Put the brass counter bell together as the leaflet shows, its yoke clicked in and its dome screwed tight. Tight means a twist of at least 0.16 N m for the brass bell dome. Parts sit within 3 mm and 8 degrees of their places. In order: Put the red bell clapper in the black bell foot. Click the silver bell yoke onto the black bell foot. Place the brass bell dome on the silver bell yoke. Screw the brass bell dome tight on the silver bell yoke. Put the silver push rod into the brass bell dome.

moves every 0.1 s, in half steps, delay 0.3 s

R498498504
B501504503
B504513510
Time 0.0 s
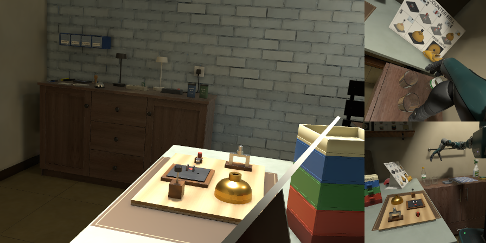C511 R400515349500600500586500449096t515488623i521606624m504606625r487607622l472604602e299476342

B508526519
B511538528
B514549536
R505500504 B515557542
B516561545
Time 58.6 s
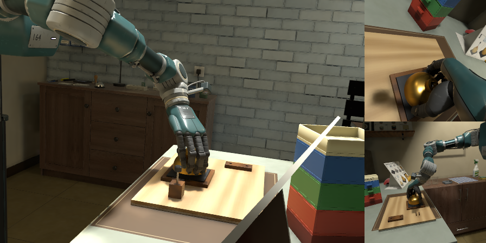C511 R511566462500600501531501405075t515503625i522593625m504593625r487588622l473590609e456489424

R497498503500512500500t499499500i500502500m500502500r500502500l500501500
R497498503500464500500t499499500i500502500m500503500r500503500l500502499
R498498501500422500500t500498500i500502500m500503500r500503500l500502499
R500500500500398500500t500495500i500506500m500506500r500507500l500507497
R501498502500390500500t500494500i499505500r500510500
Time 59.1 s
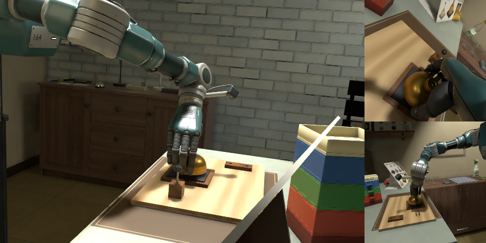C511 R511566462500600500505500400080t515500625i522595625m504596625r487591622l473590609e459491430

R499498503500388500500m500503500
R499498504500386500500l499506497
R497498503502388499500t500502500i500496500m500497500r500497500l499498501
R499498503502388499500t500504500i500494500m500495500r500495500
R498498501501390497500t500504500i500494500m500495500r500495500e456464454
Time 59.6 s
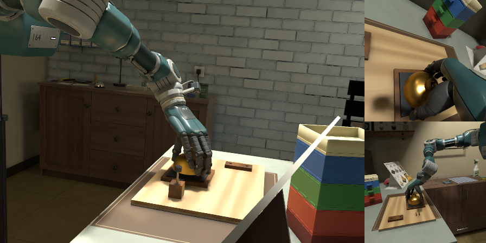C511 R511566462499600500588501452091t515494625i521600625m504601625r487601622l473596607e450481413

R499498503501410497500t500504500i500494500m500495500r500495500
R501496502502436499500t500504500i500499500m500495500r500495500
R501498504502466499500e487502488
R499498503502488499500i500497500m500499500r500495500l500497501
Rt500507501i500494501m500499500
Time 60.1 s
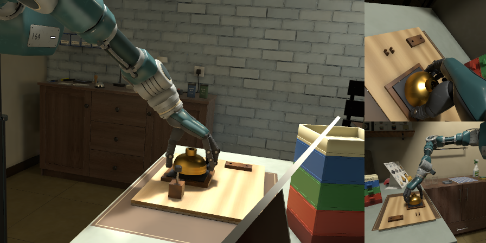C511 R511566462500600499596501529078t515501625i521594625m504593625r487592622l472593608e442472404

Rt500512501i500491501m500497500
R499500503500504500500t500512501m500496500
R499500503500524500500t500512500i499491500m500495500r500499500l500499500
R499500503500548500500
R500502500498578501500t501512500e516538516
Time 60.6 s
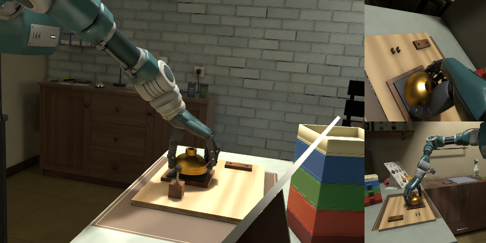C511 R511566462500600500595500530075t515503625i521593625m504593625r487588622l472590609e440474402

R500500500498600501500
R499500503497610499500
R499500503499612498500
R499500503500614500500
R497500503499614503500
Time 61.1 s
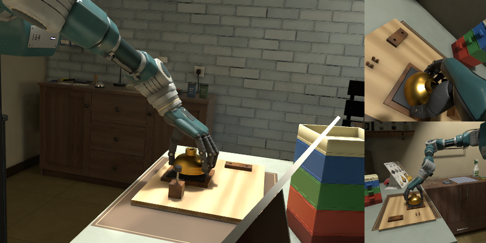C511 R511566462500600500587500450075t515502625i521592625m504592625r487588622l472589609e446484409

R497500503499612503500
R497500503498608501500t500510501i500494501m500498500e536530572
R497500503498590501500t500503500i500498500m500499500e530510560
R497500503498560501500t500499500i499500500m500501500r500501500e524488543
R496498501500510500500t500498500i499501500m500501500r500502500l500502500e514470514
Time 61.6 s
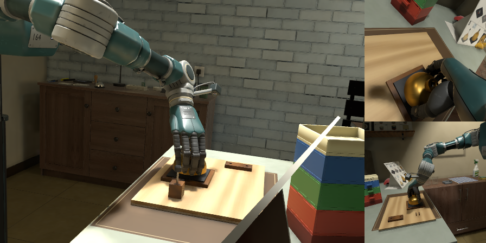C511 R511566462500600500503500400075t516502625i522593625m504592625r487588622l472589609e457494427

R498498501500464500500t500498500i500502500m500502500r500503500l500503500
R500498500500424500500t500498500i500502500m500503500r500503500l500503499
R498500501500400500500t500495500i500506500m500506500r500507500l500505498
R498498501500390500500t500494500i500506500m500506500r500510500l500508497e463474430
R499498503500388500500i500503500l500508497
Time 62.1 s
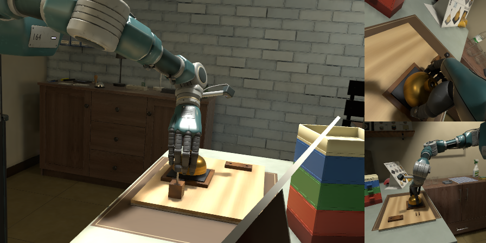C511 R511567462500600500514500401081t516500625i521595625m504595625r487590622l472591609e459487428

R499498503500388500500l500505498
R499496504500386500500t500502500i500495501m500497500r500497500l500496502
R499498504502386499500t500508500i500493501m500495500r500495500l500497501
R499500503502392499500t499509499i500494500m500495500r500495500l500496502
R498498501501410497500t499503499i500496499m500495500r500495500l500498501
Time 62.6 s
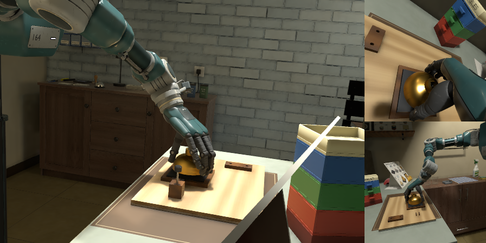C511 R511566462499600499596501471088t516495625i521598625m504599625r487598622l472596606e448479410

R499498503501438497500t500502500i500501500m500495500r500496500
R501498502502488499500t500504501i500498501m500499500r500496500l500498501
R499498503502536499500t500510501i500495501m501499500
R499498503500576500500t501514501i500492501m501498500
R501498502500602500500m500496500
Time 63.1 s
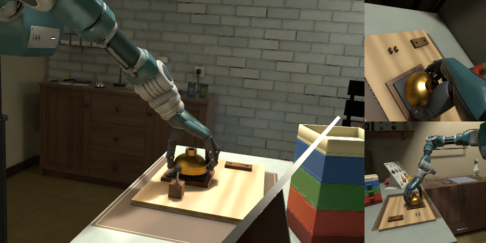C511 R511567462500600500597500524078t515502624i521595625m503593625r487591622l472593608e441473403

R501498502500612500500t502512500i499492501m500495500r500499500l500499500e548536553
R501498502499614498500
R501498502497616499500
R501498502498616501500t501513500
R501498502498614501500
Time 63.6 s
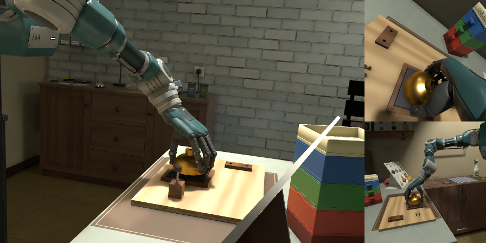C511 R511566462500600501575501434075t515504625i521593626m504593625r487589622l472590609e449483412

R499498503498610501500t501510500i500495500m500498500
R498498501498592501500t500503500i500498500m500499500e527520558
R498498501498564501500t500499500i500501500m500501500r500501500
R498498501500514500500t500499500i500502500m500502500r500502500l500502500
R498498501500464500500t501499500i500502500m500502500r500503500l500503499
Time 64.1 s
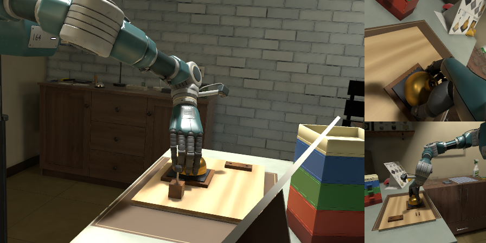C511 R511566462500600500492500400076t515502625i521593626m504593625r487589622l472590608e459492430

R498498501500424500500t500498500i500503500m500503500r500503500l500503499
R498498501500400500500t500494500i500504500m500506500r500507500l500505498
R499498503500390500500t499493500i500504500r500509500l500508496
R497498503500388500500t500495500i500502500l500506497
R497500503500386500500r500503500
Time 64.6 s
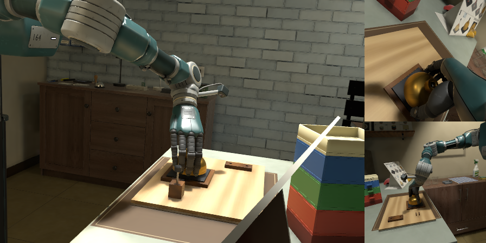C511 R511566462500600500543500410087t515496625i521599626m504599625r487596622l472596607e457488424

R499500503500386500500t500503500i500498500m500497500r500497500
R499498503502388499500t500508500i500492500m500495500r500494500l500496502
R499498503502392499500t500504500i500496500m500495500r500496500l500495503e458462453
R499498503501410497500t500503500i500497500m500495500r500495500l500495503
R499498504502438499500i500501500m501500500r500495500l500498501e481486483
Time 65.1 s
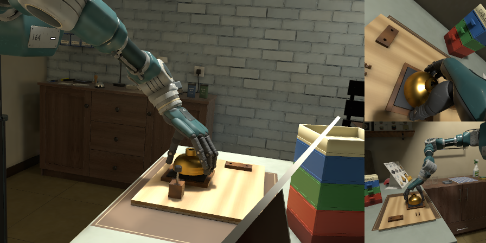C511 R511567462499600500600501491082t515499625i521595626m504596625r487596622l472599605e445479407

R499498503502488499500t500504500i500498500m501500500r500495500l500496502
R498498501502536499500t500509501i500495501m500498500r500498500l500498501
R499498503500576500500t500514501i500492501m500496500r500498500l500497501
R501500504500600500500r500499500e536536536
R501500504499612498500t501512500i499492500m500496500r500499500e554524557
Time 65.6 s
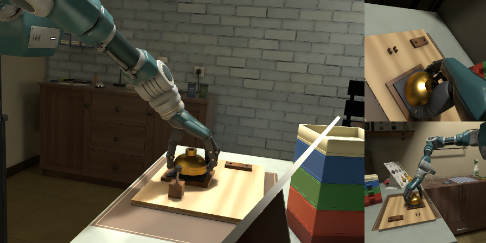C511 R511566462499600500599501514077t515502625i521594626m505594625r487591622l472593608e440477402

R501500502497614499500l500499500
R501500502498614501500
R501498502498614501500
R499498503498614501500
R499498503498610501500t501510501i499495501m500498500l501499501
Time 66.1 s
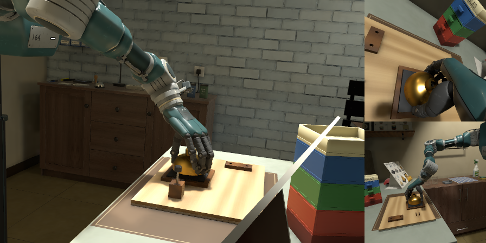C511 R511567462500600501567501426075t515503625i521593626m504593625r487590622l472591608e452486416

R498498501498590501500t500503500i500498500m500499500l500500501e527520558
R498498501498560501500t500499500i500501500m500501500r500501500
R498498501500512500500t500499500m500502500r500502500l500501499
R498498501500464500500t500499500i500502500m500503500r500503500l500504499
R498498501500424500500t500498500i500503500m500503500r500503500l499505498
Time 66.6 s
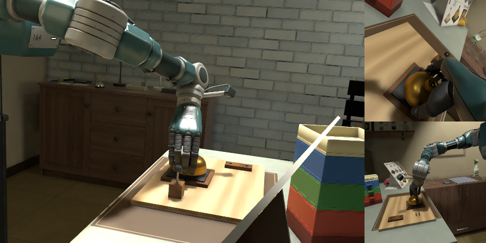C511 R511566462500600500486500401078t514501625i521594626m504593625r487590622l473589609e460493431

R499500503500400500500t500494500i500505500m500506500r500507500l499508497
R499498503500390500500t500493500i500504500r500508500l500509496
R497498503500388500500t500496500m500503500
R497498503500386500500
R499500503502386499500t500501500i500497500m500497500r500497500l500497501
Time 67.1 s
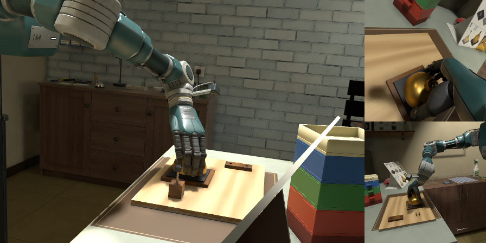C511 R511566462500600500552500415090t515494625i521599625m504600625r487598622l472598606e455486420

R499498503502388499500t500507500i500495500m500495500r500496500l500494503
R499498503501392497500t500509500m500495500r500496500l500493503e459460455
R499498504501410497500t500503500i500496500m500495500r500496500e473466471
R499498503502434499500t500502499i500495500m500495500r500496500l500498501
R499498503502464499500t500501500i500499500m500499500r500495500l500498501e487498488
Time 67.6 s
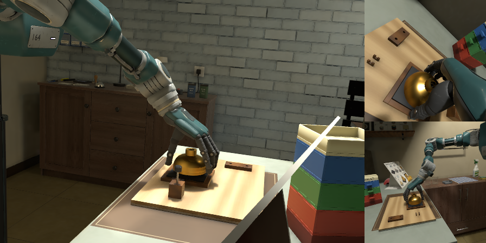C511 R511567462499600500600501501081t515500625i521595625m504596625r487597622l472595607e443476405

Rt500507501i500497501m500499500
Rt501513501i499494501m500498500
Rt501513501i499493501
Ri499492500m500496500r500499500
hold
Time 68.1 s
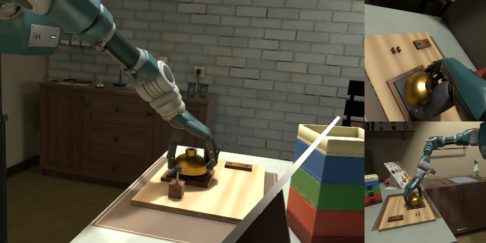C511 R511566462500600500595500531075t515503625i521593626m504594625r487591622l472591609e440474402

R501498502r500499500
R503498501t501512500i500493501m500496500r500499500
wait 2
R501500502500524500500
R499500503500550500500
R499500503498580501500e516538516
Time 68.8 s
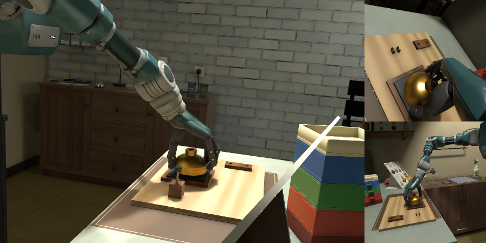C511 R511566462500600500595500531075t515502625i521592626m504592625r488589622l472591609e440474402

R501500502498600501500
R501500502497610499500t499514500i499492500r500499500l500499500
R501500502497614499500
R501500502498614501500
R500500500498614501500
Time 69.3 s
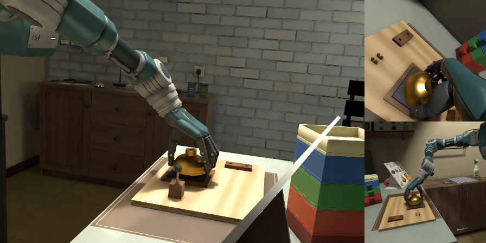C511 R511566462500600501591500459075t515502625i521592626m504592625r488589622l472591609e446484408

R500500500498614501500
R498500501498610501500t501511501i500495501
R496500501500590500500t501504500i500498500m500499500e530510560
R497500503500560500500t500499500i500501500m500501500r500501500e523486541
R497500503500512500500m500501500r500502500l500502500e514468514
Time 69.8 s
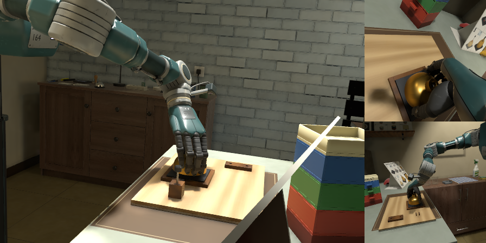C511 R512567462500600500521500402075t513502625i521592625m503592625r488588622l472590609e457494427

R498498501501464502500t500498500i500502500m500502500r500503500l500503499
R498498501501424502500t500498500i500502500m500503500r500503500l500503499
R498500501500400500500t500494500i500506500m500506500r500507500l500505498
R499498503499390498500t501494500r500510500l500508496e463474432
R499498503500388500500
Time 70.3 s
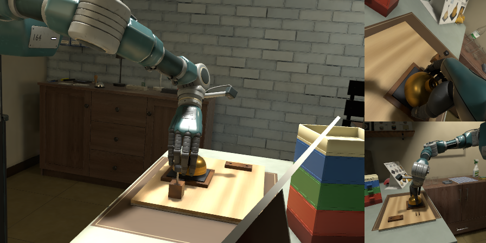C511 R511567462500600501514501401081t514499625i521595625m503595625r488591622l472593608e459488428

R497500503500388500500
R497498503500388500500t501502500i500497500m501497500r500497500l500493503
R497498503500386500500t500506500i500495500m501495500r500491500
R501498502502390499500t500504500i500495500m500495500r500496500l500494503
R501498502501410497500t500504500i500495500m500495500r500496500
